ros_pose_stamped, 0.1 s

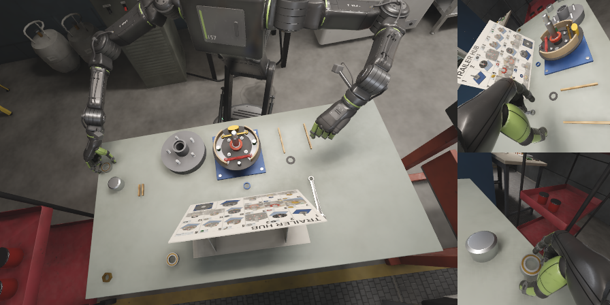R 610 -426 866, 26 32 -91, 81 -58 3, 38, tips 16 10 125, 15 83 125, 6 43 74, -10 40 66, -21 39 59. L 318 405 1014, 1 0 -100, -77 64 0, 35, tips 15 -12 124, 15 -81 125, 6 -43 74, -10 -41 66, -21 -39 60. Base. Camera 762 289 1761, -35 -21 -91, -29 95 -11
right_pose: {position: {x: 0.6099, y: -0.4262, z: 0.8661}, orientation: {x: -0.868, y: -0.451, z: -0.191, w: 0.083}}
right_gripper: {position: 0.0380}
right_thumb: {thumb_x: 0.0156, thumb_y: 0.0104, thumb_z: 0.1246}
right_index: {index_x: 0.0154, index_y: 0.0832, index_z: 0.1255}
right_middle: {middle_x: 0.0061, middle_y: 0.0435, middle_z: 0.0744}
right_ring: {ring_x: -0.0099, ring_y: 0.0399, ring_z: 0.0662}
right_little: {little_x: -0.0213, little_y: 0.0386, little_z: 0.0595}
left_pose: {position: {x: 0.3177, y: 0.4052, z: 1.0144}, orientation: {x: -0.423, y: 0.906, z: 0.001, w: 0.004}}
left_gripper: {position: 0.0352}
left_thumb: {thumb_x: 0.0150, thumb_y: -0.0121, thumb_z: 0.1245}
left_index: {index_x: 0.0150, index_y: -0.0812, index_z: 0.1255}
left_middle: {middle_x: 0.0065, middle_y: -0.0435, middle_z: 0.0739}
left_ring: {ring_x: -0.0098, ring_y: -0.0405, ring_z: 0.0657}
left_little: {little_x: -0.0214, little_y: -0.0394, little_z: 0.0597}
base: {forward: 0.0000, left: 0.0000, turn_left: 0.000}

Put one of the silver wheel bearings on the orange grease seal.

right_pose: {position: {x: 0.6105, y: -0.4267, z: 0.8676}, orientation: {x: -0.868, y: -0.451, z: -0.192, w: 0.082}}
right_gripper: {position: 0.0323}
right_thumb: {thumb_x: 0.0156, thumb_y: 0.0139, thumb_z: 0.1245}
right_index: {index_x: 0.0154, index_y: 0.0784, index_z: 0.1255}
right_middle: {middle_x: 0.0061, middle_y: 0.0435, middle_z: 0.0739}
right_ring: {ring_x: -0.0100, ring_y: 0.0404, ring_z: 0.0661}
right_little: {little_x: -0.0211, little_y: 0.0386, little_z: 0.0595}
left_pose: {position: {x: 0.3180, y: 0.4051, z: 1.0144}, orientation: {x: -0.423, y: 0.906, z: 0.001, w: 0.004}}
left_gripper: {position: 0.0353}
left_thumb: {thumb_x: 0.0150, thumb_y: -0.0116, thumb_z: 0.1244}
left_index: {index_x: 0.0150, index_y: -0.0814, index_z: 0.1255}
left_middle: {middle_x: 0.0065, middle_y: -0.0433, middle_z: 0.0731}
left_ring: {ring_x: -0.0098, ring_y: -0.0404, ring_z: 0.0648}
left_little: {little_x: -0.0212, little_y: -0.0394, little_z: 0.0598}
